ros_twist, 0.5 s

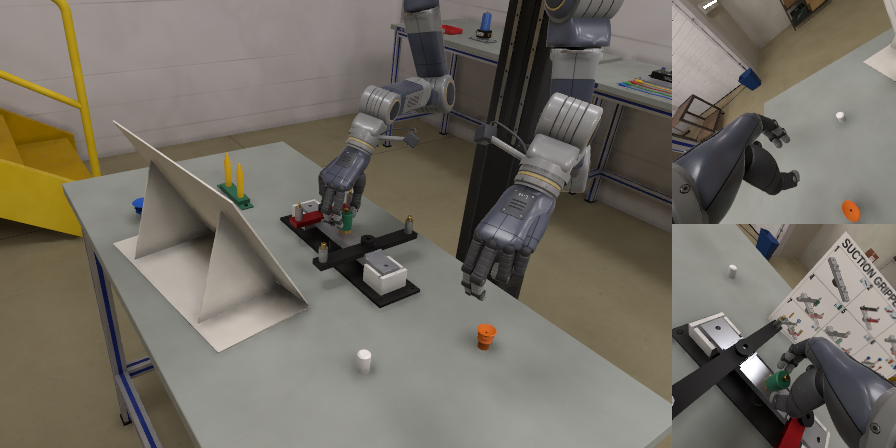R 383 -4 89, 0 0 -100, 96 29 0, 36, tips 15 21 124, 24 72 125, 7 72 126, -10 40 66, -21 39 60. L 422 398 195, 0 0 -100, -97 -24 0, 44, tips 15 -17 124, 23 -76 126, 6 -76 125, -10 -40 66, -21 -39 59. Base. Camera 962 792 635, -50 -71 -50, -83 55 5

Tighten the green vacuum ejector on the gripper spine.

right_twist: {linear: {x: 0.000, y: 0.002, z: 0.001}, angular: {x: 0.00, y: 0.01, z: 1.97}}
right_gripper: {position: 0.036}
right_thumb: {thumb_x: 0.000, thumb_y: 0.000, thumb_z: 0.000}
right_index: {index_x: 0.000, index_y: 0.000, index_z: 0.000}
right_middle: {middle_x: 0.000, middle_y: 0.000, middle_z: 0.000}
right_ring: {ring_x: 0.000, ring_y: 0.000, ring_z: 0.000}
right_little: {little_x: 0.000, little_y: 0.000, little_z: 0.000}
left_twist: {linear: {x: 0.000, y: 0.001, z: 0.000}, angular: {x: 0.00, y: 0.00, z: 0.00}}
left_gripper: {position: 0.045}
left_thumb: {thumb_x: 0.000, thumb_y: 0.000, thumb_z: 0.000}
left_index: {index_x: 0.000, index_y: 0.000, index_z: 0.000}
left_middle: {middle_x: 0.000, middle_y: 0.000, middle_z: 0.000}
left_ring: {ring_x: 0.000, ring_y: 0.000, ring_z: 0.000}
left_little: {little_x: 0.000, little_y: 0.000, little_z: 0.000}
cmd_vel: {linear: {x: 0.000, y: 0.000}, angular: {z: 0.000}}
